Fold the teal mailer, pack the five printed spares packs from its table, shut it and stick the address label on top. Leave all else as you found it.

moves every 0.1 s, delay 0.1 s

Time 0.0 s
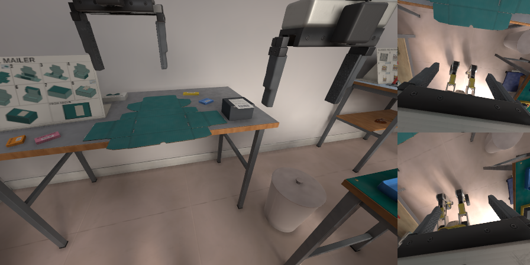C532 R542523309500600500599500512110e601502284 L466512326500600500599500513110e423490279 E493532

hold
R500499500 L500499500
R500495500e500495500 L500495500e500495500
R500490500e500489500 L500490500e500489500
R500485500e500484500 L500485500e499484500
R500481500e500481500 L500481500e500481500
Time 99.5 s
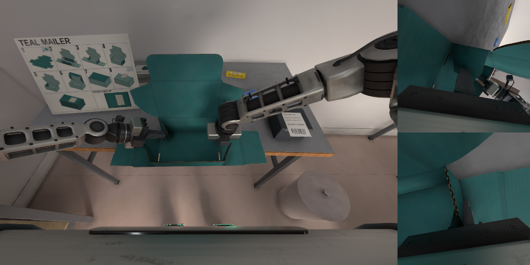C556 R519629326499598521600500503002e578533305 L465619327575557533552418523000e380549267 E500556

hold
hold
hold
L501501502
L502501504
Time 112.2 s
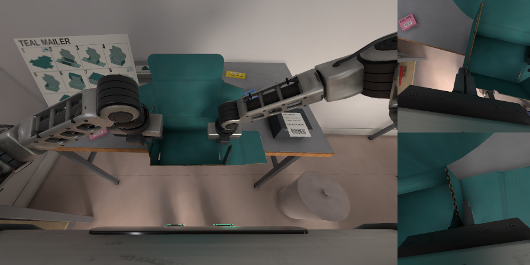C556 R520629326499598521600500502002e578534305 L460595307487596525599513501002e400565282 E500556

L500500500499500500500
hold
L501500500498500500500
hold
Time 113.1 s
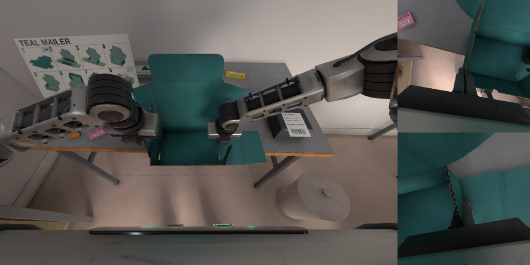C556 R520629326499598521600500502002e578534305 L458595307495597524600505501002e395561280 E500556

L479504498498500481500
L479505499498500481500
L480506499498500481500
L480507500498501480500
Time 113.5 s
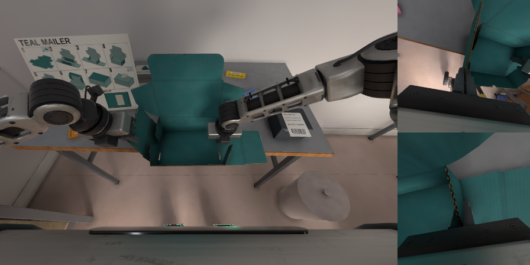C556 R520629326499598521600500502002e578534305 L449596307522594524597477501002e377551259 E500556

L481508500498501480500
L481509500498501480500
L482510500498500481500
L482511500499500481500
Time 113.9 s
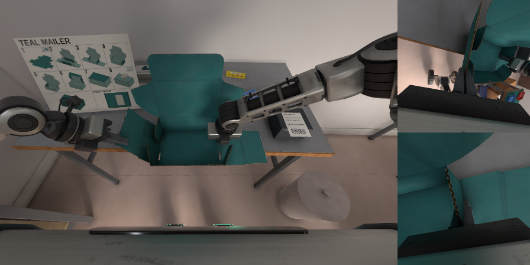C556 R520629326499598521600500502002e578534305 L440600307549584524587450501002e370535242 E500556

L486510501499500485500
L491507501500500489524
L496503501500500494500
hold
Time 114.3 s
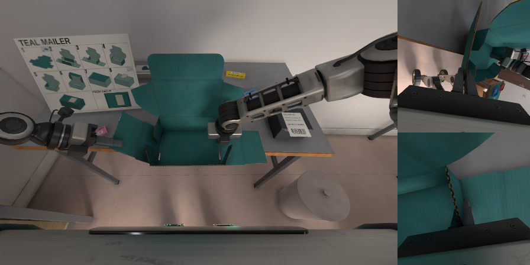C556 R520629326500598521600500502002e578534305 L435604307564572524575433501020e369530238 E500556

hold
hold
L497497498
L493493497
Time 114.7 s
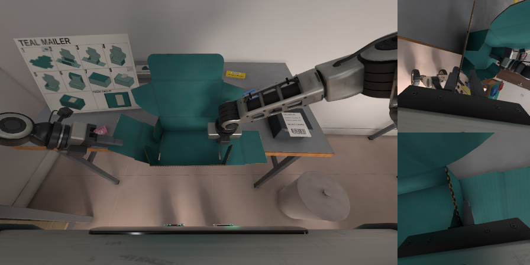C556 R520629326500598521600500502002e578534305 L435604307565572524574433501026e369530238 E500556

L489487496
L486485496500500499493
L484491499500500496500
L484501503500500492492
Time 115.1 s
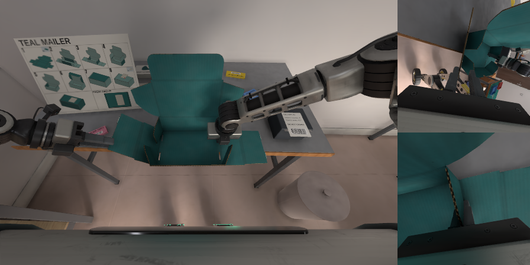C556 R520629326499598521600500502002e578534305 L430598305565572524574432501019e369523235 E500556

L485510506500500489492
L486516507500500487493
L488517508500500486496
L491516509501500487497
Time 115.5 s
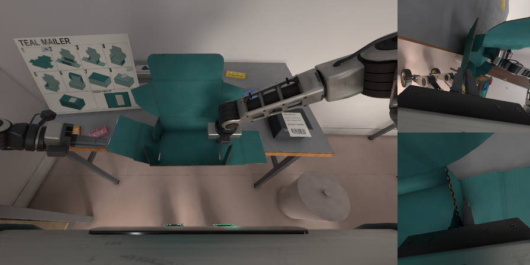C556 R520629326499598521600500502002e578534305 L423603308577559524561421501004e369527236 E500556

L499517510501500488500
L507518510500500489500
L512518510500500490500
L514517511500500491500
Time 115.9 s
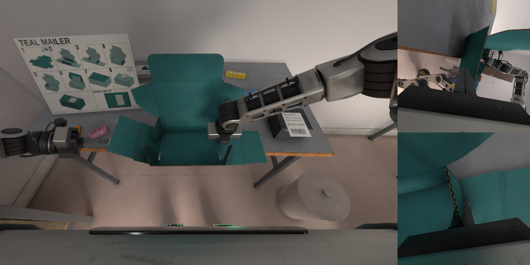C556 R520629326499598521600500502002e578534305 L424610312586544525546411500000e370539241 E500556

L518515511499500494500
L520512511500500496500e508525505
L517508509
L513505506
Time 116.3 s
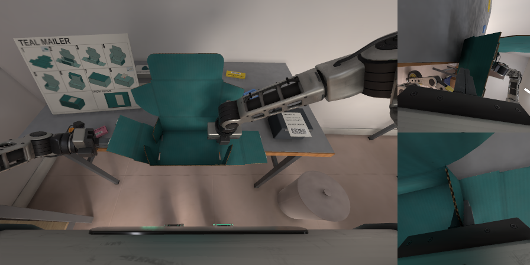C556 R520629326499598521600500502002e578533305 L431616316590536524538407500000e374551246 E500556

L507501504
L503500501
hold
hold
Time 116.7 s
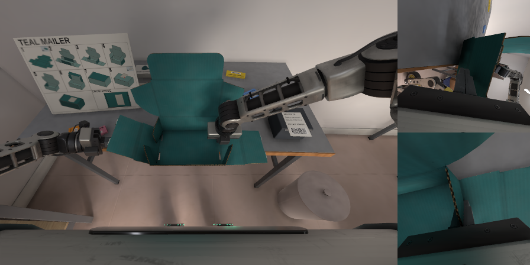C556 R520629326500598521600500502002e578533305 L434616317590537524538407500000e375553247 E500556

L503500500e501503497
L507499500499499501500
L512498501499499502500e501503496
L515497502500500503500
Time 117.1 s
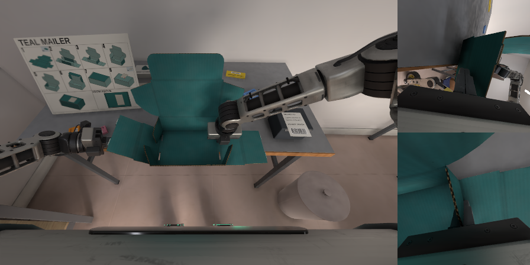C556 R520629326500598521600500502002e578534305 L436616317589538525539408501000e375554246 E500556

L517496501500500503500e501504498
L517496501500500503500
L517498501500500503500
L517500501500500504510
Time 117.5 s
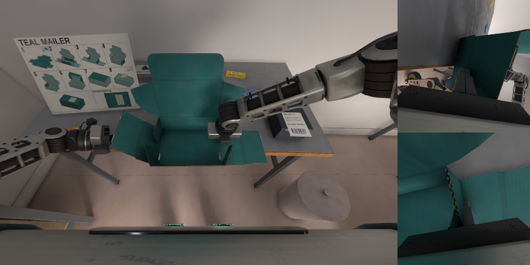C556 R520629326500598521600500502002e578534305 L443614318587542525543410501000e375555245 E500556

L517500500500500504500
L517498501500500503524
L516495501500500503500
L515492501500500503517
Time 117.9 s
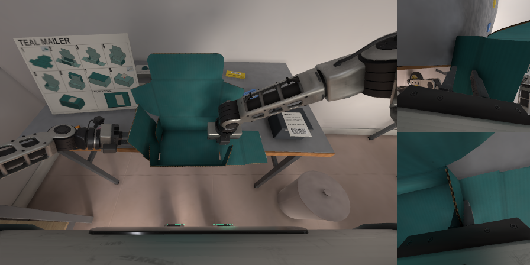C556 R520629326499598521600500502002e578533305 L450614318585546525547412501034e375555246 E500556

L515492500500500503500
L515493500500500503511
L516496500500500504500
L518497501500500505509
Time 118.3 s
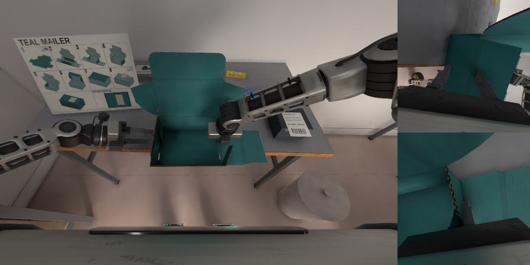C556 R520629326498598521600502502002e579534305 L456611318583550525552415501061e375554248 E500556

L519497501500500505500
L518499501499500507500
L514502500499501510500
L509503500499501512500
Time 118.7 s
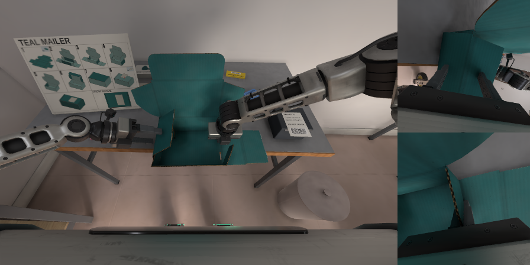C556 R520629326500598521600500502002e579533305 L462610319577558525560420501070e376553252 E500556

L506503499499500513500
L505504499500500514500
L505506499500500514500
L504507500499500514500
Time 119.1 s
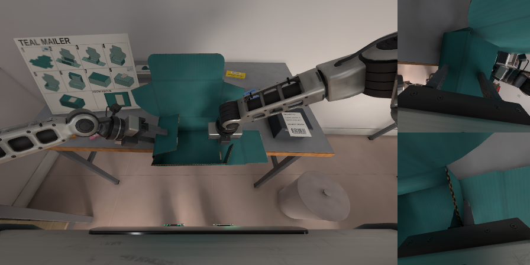C556 R520629326500598522600500502002e579533305 L464610319565571525574432501070e377551258 E500556

L504508500499500515500e509504517
L505509499499500515500
L505510499499500513500
L505511499498501510500
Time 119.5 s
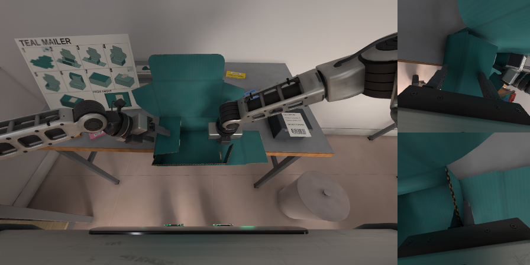C556 R521629327500598522600500502002e579534306 L465610319551582526585447501070e379552263 E500556

hold
L505512499498500504500
hold
hold
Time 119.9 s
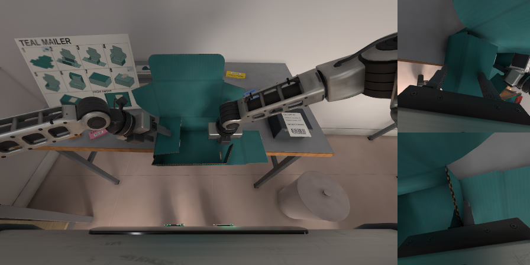C556 R521629327500598522600500502002e579534306 L465610319548584526587451501070e380552265 E500556

L499502496498498502508
L494494493498495502515
L491493492498495502500
L490495493498495501507
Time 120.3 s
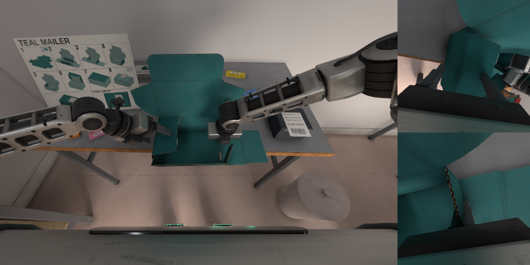C556 R520629326500598522600500502002e578533305 L463608317546585526587451505085e379551263 E500556

L493500492498493500500
L496502490498492499507
L497503489498491499500
L497503489498490499507
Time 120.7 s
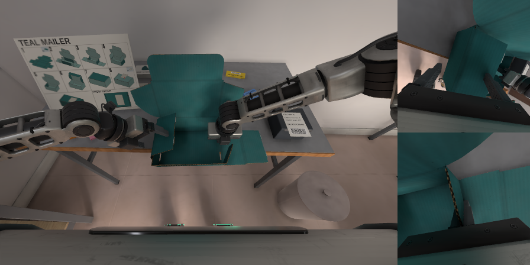C556 R520629326500598522600500503002e578534305 L461607313544585529585450516099e377549260 E500556

L498503489498490500500
L499502489498490500500
L500501491497489499500
L501501493497487500500
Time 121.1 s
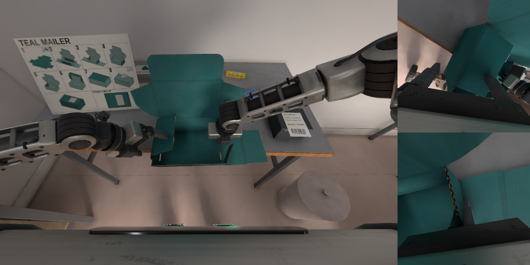C556 R520629326500598522600500503002e578534305 L460608308540585533581450530106e376550256 E500556

L502500494498486500500
L503500494498485500500
L504500494497485500500
L504500495497486500500
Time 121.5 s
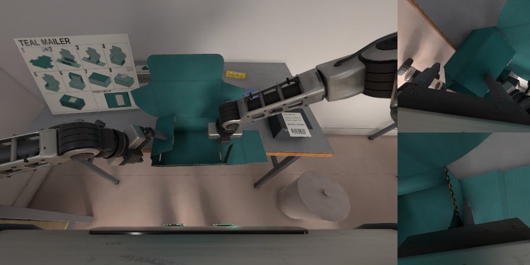C556 R520629326500598522600500503002e578534305 L461608305533586538572451549106e377552256 E500556

L504500495498486499500
L504500496498485499500e508511507
L505501496497485499500
L506500496497486499500
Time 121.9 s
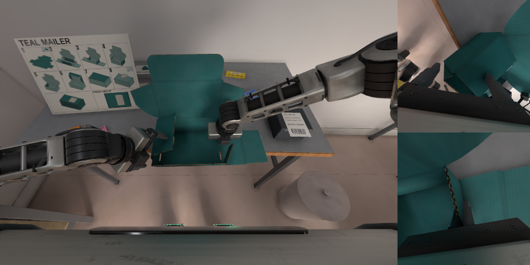C556 R520629326500598522600500503002e578534305 L463607303525587542559452565106e380558258 E500556

L506501496498486499500
L506501496498485499500
L506501497498485499500
L506501498498486498500
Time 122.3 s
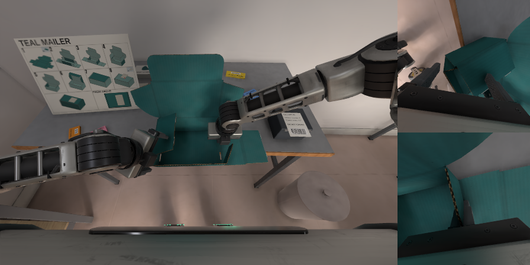C556 R520629326500598522600500503002e578534305 L465607301517588544542453578106e385565262 E500556

L506501498498486498500
L506501498498485498500
L507501498498485499500e518515509
L507501498499487499500
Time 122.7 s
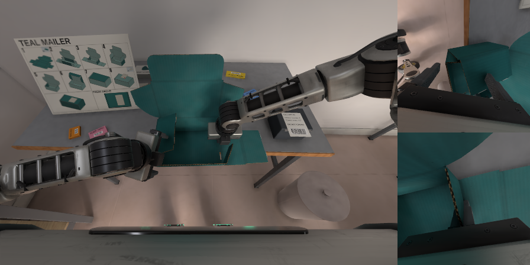C556 R520629326500598522600500503002e578534305 L468607300510589545522454586106e392572264 E500556

L504501499499492499500
hold
hold
L500501501500500500492
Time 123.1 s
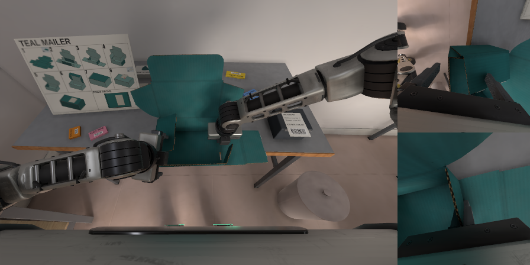C556 R520629326500598522600500503002e578534305 L469608300507589545513455588106e396576266 E500556

L501501503
L501502505500500500492
L501502507
L501501507501500500492
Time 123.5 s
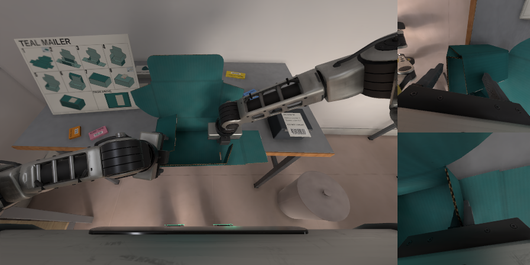C556 R520629326500598522600500503002e578534305 L470608301507589545513454588092e397576266 E500556

L501500507
L502500507501500500492
L504501507501499500500
L504502504500499500492
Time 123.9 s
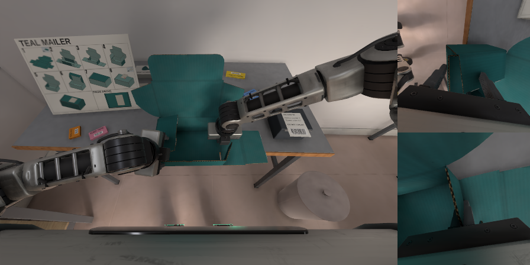C556 R520629326500598522600500502002e578534305 L470608303507588547512453587077e397576267 E500556

L503504503500499500500
L502504504501499500493
L502505504
L502505504
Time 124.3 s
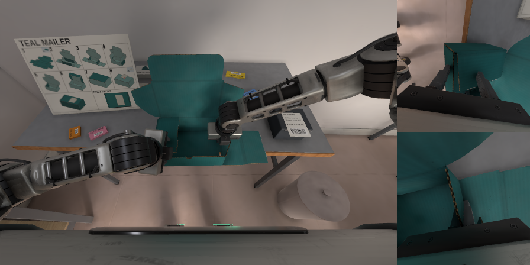C556 R520629326500598522600500502002e578534305 L472609305506588548511452587062e399577268 E500556

L502505503497500500500
L501504502494500501500
L500504502493500501500
L500504502493500501495
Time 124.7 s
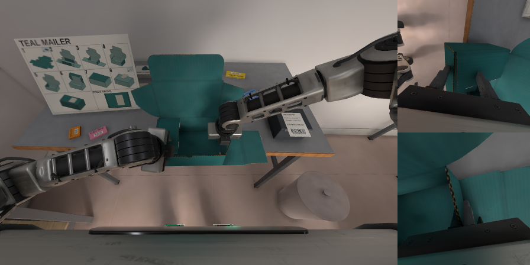C556 R520629326500598522600500502002e578534305 L472610305505590543511457590062e400578268 E500556

L499503501493500501500
L499503500493500501500e502498507
L500503500493500501500
L500503500493500501500
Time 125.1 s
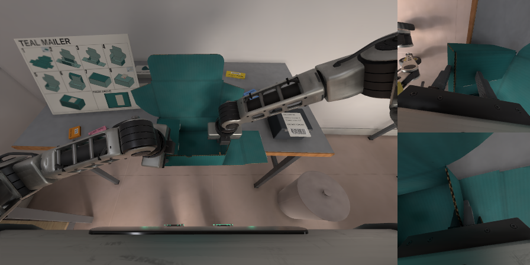C556 R520629326500598522600500502002e578534305 L472611306504594534512466593057e402577271 E500556

L500503500493500500500
L500504501493500500500
L500504501493500501500
L499504502493500501500
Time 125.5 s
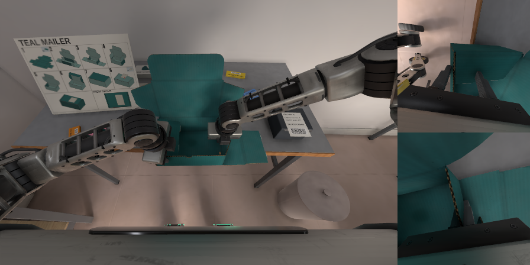C556 R520629326500598522600500502002e578534305 L472612305503597524512476596057e403577273 E500556

L499504502494500501500
L499504501494500501500
L499504502493500501500
L499504502494500501500
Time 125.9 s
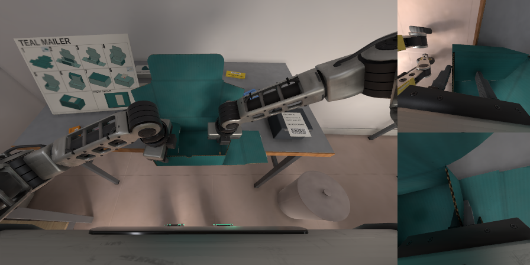C556 R520629326500598522600500502002e578534305 L472613306502599515512485598057e405577275 E500556

hold
L499502501499500500500
hold
hold
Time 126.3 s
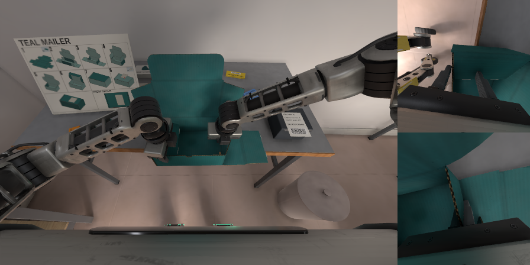C556 R520629326500598522600500502002e578534305 L472613306501599510512489599057e406577276 E500556

L497503496499503501518
L495504490499507502535
L493504489499509502500
L493503491499510501500
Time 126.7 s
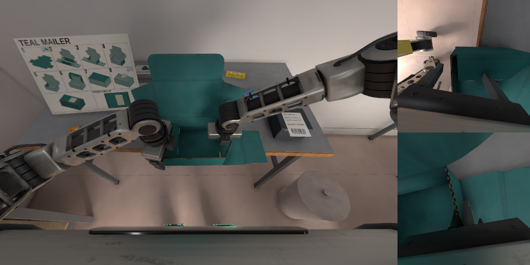C556 R520629326500598522600500502002e578534305 L471614303501600510519490598092e405577275 E500556

L493502495499513502500
L494502499499516503500
L494501502499517504500
L494501503500517503500e495490506
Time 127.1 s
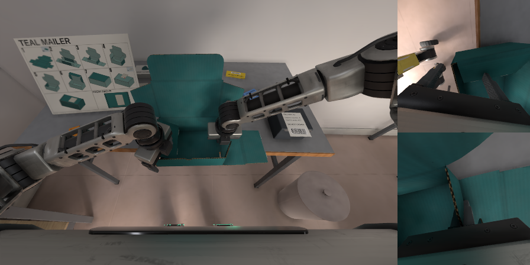C556 R520629326500598522600500502002e578534305 L468615302499600509539492592092e402575274 E500556

L494501504500517503500
L493501505500517503500
L493502506501516503500
L494502506501516503500
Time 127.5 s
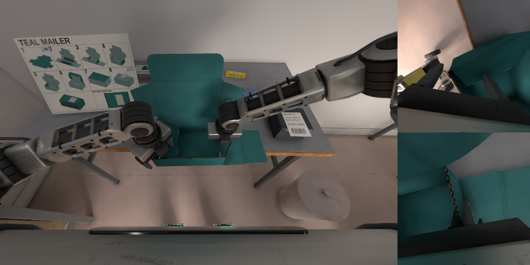C556 R520629326500598522600500502002e578533305 L465614303498599510561493579092e399571276 E500556

L495502506501517504500
L495501506501517503500
L495501506502517503500
L495501507502517503500
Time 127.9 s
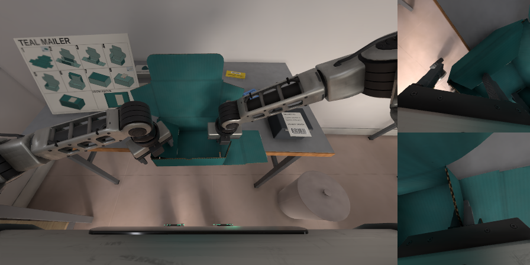C556 R520629326500598522600500502002e578533305 L463615306496599513579495561092e397568277 E500556

L496502507502517503500
L497502508502516503493
L499501508502515503500
L500501508502514503492
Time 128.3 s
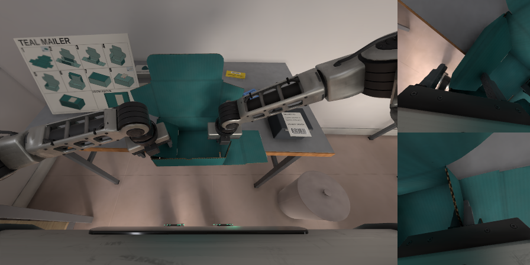C556 R520629326500598522600500502002e578534305 L462615309496598518592497539085e396565277 E500556

L502501507502514502500
L503500507502514502493
L504500507503514502500e501494506
L505500506503513502492
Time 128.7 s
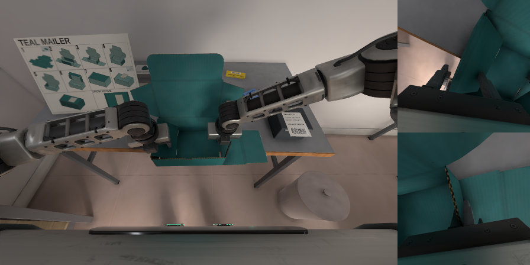C556 R520629326500598522600500502002e578533305 L463615312497598522598499518070e396564278 E500556

L507501505502512502500
L508502504500509501492
L505502502500505500500
L501501501
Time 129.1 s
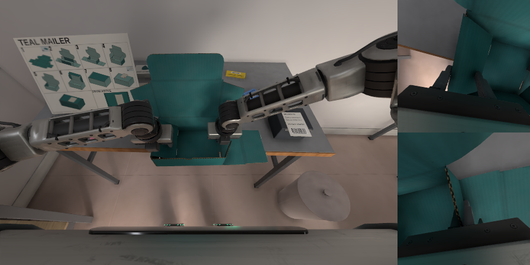C556 R520629326500598522600500502002e578533305 L466615313499597524600500503054e397562281 E500556

hold
hold
L500502501
L500505501500500500503
L500507501
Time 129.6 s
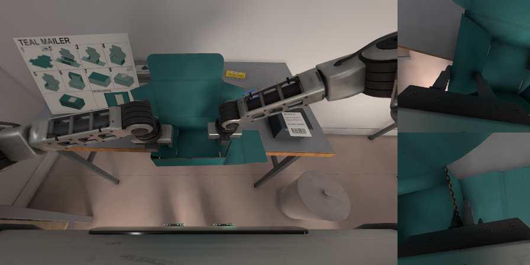C556 R520629326500598522600500502002e578533305 L466615313500597524600500502055e397562281 E500556

L500507501500500500492
L499507501
L500507501499500500497
L500508501
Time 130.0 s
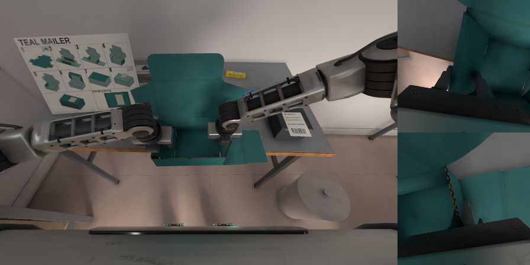C556 R520629326500598522600500502002e578533305 L465617314499597525600500502049e397563280 E500556

L500509501500501500492
L499509501500501500494
R500501501500500500500 L500500501500500500500
hold
